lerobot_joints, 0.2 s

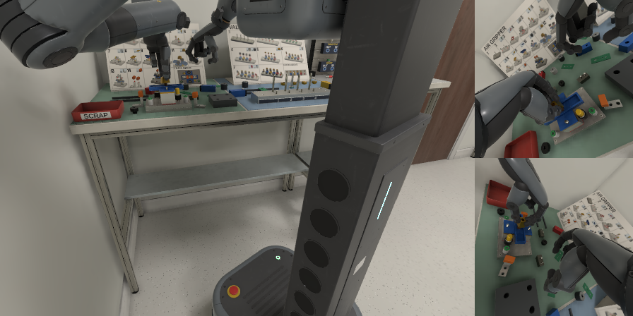R joints 99 59 -104 111 -116 39 -118, 511 -29 987, 1 1 -100, 89 46 1, 21, tips 17 21 108, 26 72 109, 6 44 75, -13 40 67. L joints 26 53 -44 126 33 -70 43, 521 114 959, -2 0 -100, -93 37 1, 9, tips 18 -37 122, 25 -61 124, 6 -64 124, -14 -43 56. Torso joints 711. Base. Camera -278 454 1104, 68 -55 -48, -63 -78 1
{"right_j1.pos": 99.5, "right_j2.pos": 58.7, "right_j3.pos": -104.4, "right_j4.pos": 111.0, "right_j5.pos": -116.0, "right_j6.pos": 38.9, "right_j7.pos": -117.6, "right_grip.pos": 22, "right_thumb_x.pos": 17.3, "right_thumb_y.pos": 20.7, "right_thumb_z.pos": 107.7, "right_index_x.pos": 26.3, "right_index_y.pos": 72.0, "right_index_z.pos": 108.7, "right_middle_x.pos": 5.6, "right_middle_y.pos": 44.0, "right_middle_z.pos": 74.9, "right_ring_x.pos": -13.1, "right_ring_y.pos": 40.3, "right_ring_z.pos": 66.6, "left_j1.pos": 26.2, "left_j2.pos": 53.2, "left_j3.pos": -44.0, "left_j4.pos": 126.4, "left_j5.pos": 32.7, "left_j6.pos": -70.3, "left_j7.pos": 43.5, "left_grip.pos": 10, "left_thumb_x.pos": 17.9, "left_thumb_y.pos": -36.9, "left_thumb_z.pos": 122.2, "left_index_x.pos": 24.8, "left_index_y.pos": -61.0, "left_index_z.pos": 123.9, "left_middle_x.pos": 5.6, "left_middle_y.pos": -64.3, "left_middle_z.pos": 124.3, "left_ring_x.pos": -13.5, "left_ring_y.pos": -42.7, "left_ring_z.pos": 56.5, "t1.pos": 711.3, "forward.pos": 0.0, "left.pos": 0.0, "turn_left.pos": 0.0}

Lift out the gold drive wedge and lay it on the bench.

{"right_j1.pos": 99.5, "right_j2.pos": 58.7, "right_j3.pos": -104.4, "right_j4.pos": 111.0, "right_j5.pos": -116.0, "right_j6.pos": 38.9, "right_j7.pos": -117.6, "right_grip.pos": 21, "right_thumb_x.pos": 17.3, "right_thumb_y.pos": 21.2, "right_thumb_z.pos": 107.8, "right_index_x.pos": 26.0, "right_index_y.pos": 72.1, "right_index_z.pos": 108.7, "right_middle_x.pos": 5.6, "right_middle_y.pos": 44.0, "right_middle_z.pos": 75.0, "right_ring_x.pos": -13.1, "right_ring_y.pos": 40.3, "right_ring_z.pos": 66.7, "left_j1.pos": 27.7, "left_j2.pos": 53.7, "left_j3.pos": -42.6, "left_j4.pos": 127.5, "left_j5.pos": 35.3, "left_j6.pos": -72.2, "left_j7.pos": 43.0, "left_grip.pos": 0, "left_thumb_x.pos": 19.9, "left_thumb_y.pos": -57.4, "left_thumb_z.pos": 113.8, "left_index_x.pos": 23.9, "left_index_y.pos": -50.3, "left_index_z.pos": 120.1, "left_middle_x.pos": 5.6, "left_middle_y.pos": -51.3, "left_middle_z.pos": 119.3, "left_ring_x.pos": -13.4, "left_ring_y.pos": -42.8, "left_ring_z.pos": 56.4, "t1.pos": 711.4, "forward.pos": 0.0, "left.pos": 0.0, "turn_left.pos": 0.0}
